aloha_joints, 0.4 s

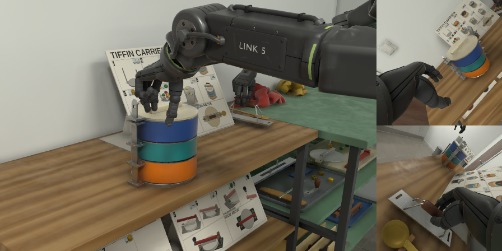R joints 26 70 -37 72 114 -67 -85, 451 -458 75, 0 0 -100, 41 91 0, 18, tips 13 24 104, 20 54 105, 5 54 105, -8 36 48, -18 35 43. L joints 55 64 -56 102 85 -47 -11, 557 246 214, 15 -13 -98, -74 65 -19, 46, tips 13 -10 105, 20 -69 105, 6 -69 105, -8 -34 56, -18 -33 50. Torso joints 789. Base. Camera 366 941 414, 19 -94 -29, -98 -21 3
[0.961, 1.121, -0.981, 1.784, 1.476, -0.819, -0.201, 0.57, 0.013, -0.010, 0.105, 0.020, -0.069, 0.105, 0.006, -0.069, 0.105, -0.008, -0.034, 0.056, -0.018, -0.033, 0.050, 0.456, 1.228, -0.651, 1.253, 1.991, -1.176, -1.476, 0.22, 0.013, 0.024, 0.104, 0.020, 0.054, 0.105, 0.005, 0.054, 0.105, -0.008, 0.036, 0.048, -0.018, 0.035, 0.043, 0.789, 0.000, 0.000, 0.000]

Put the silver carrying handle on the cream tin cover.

[0.961, 1.122, -0.981, 1.785, 1.477, -0.819, -0.201, 0.57, 0.013, -0.010, 0.105, 0.020, -0.069, 0.105, 0.006, -0.069, 0.105, -0.008, -0.034, 0.056, -0.017, -0.033, 0.050, 0.398, 1.304, -0.632, 1.356, 2.038, -1.131, -1.437, 0.03, 0.013, 0.029, 0.103, 0.019, 0.051, 0.104, 0.005, 0.051, 0.104, -0.009, 0.036, 0.047, -0.018, 0.034, 0.043, 0.789, 0.000, 0.000, 0.000]
